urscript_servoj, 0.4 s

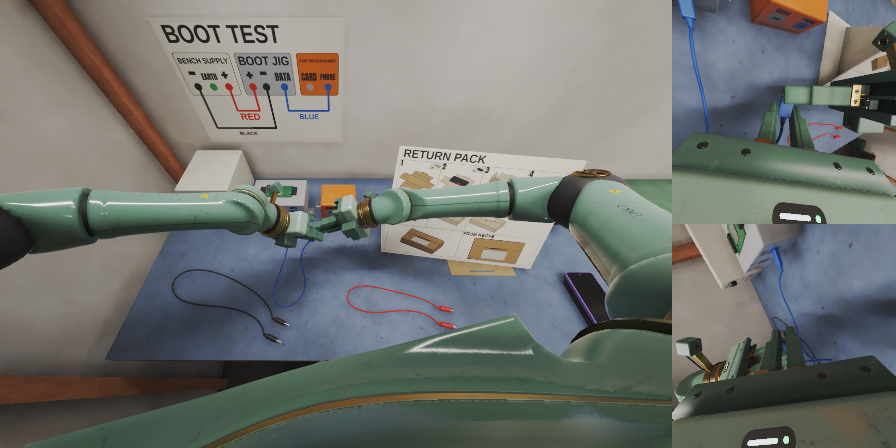R joints 66 46 -97 103 -75 14 -138, 452 -47 116, 24 83 -50, -24 -44 -86, 8. L joints 85 25 -111 101 84 -37 68, 430 -31 112, 9 -58 -81, -42 -76 50, 17. Torso joints 376. Base. Head -13 55. Camera 123 -16 602, 56 -13 -82, -22 -97 0
servoj([1.1526, 0.7972, -1.6881, 1.7910, -1.3164, 0.2509, -2.4069]) # right
rq_move(237) # right
servoj([1.4898, 0.4297, -1.9319, 1.7684, 1.4699, -0.6422, 1.1878]) # left
rq_move(217) # left
set_torso([0.376])
set_base([0.000, 0.000, 0.0000])
set_head([-0.2258, 0.9609])

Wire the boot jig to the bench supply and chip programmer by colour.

servoj([1.1541, 0.7972, -1.6877, 1.7905, -1.3168, 0.2533, -2.4063]) # right
rq_move(144) # right
servoj([1.4886, 0.4298, -1.9314, 1.7680, 1.4698, -0.6404, 1.1862]) # left
rq_move(255) # left
set_base([0.000, 0.000, 0.0001])
